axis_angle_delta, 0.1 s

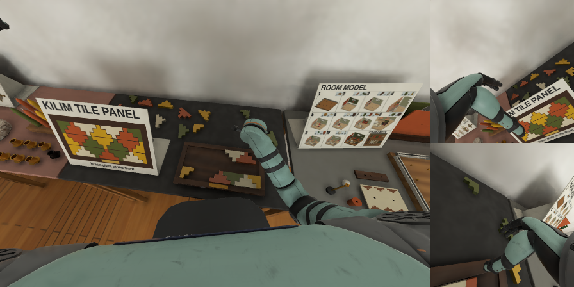R 422 -224 65, -1 0 -100, 61 -79 -1, 66, tips 13 0 104, 18 79 105, 4 79 105. L 401 367 514, 0 0 -100, -100 0 0, 81, tips 13 10 103, 18 -89 104, 3 -90 105. Base. Head -5 56. Camera 91 -5 630, 51 -5 -86, -8 -100 1

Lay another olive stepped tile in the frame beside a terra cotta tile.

right position: 2.1 -4.5 0.0; rotation: -0.03 -0.03 -1.00 16.3; gripper: 6.6; thumb: 0.0 0.0 0.0; index: 0.0 0.1 0.0; middle: 0.0 0.1 0.0
left position: 0.0 0.0 0.0; rotation: -0.19 0.97 -0.15 0.1
base: 0.0 0.0 0.0
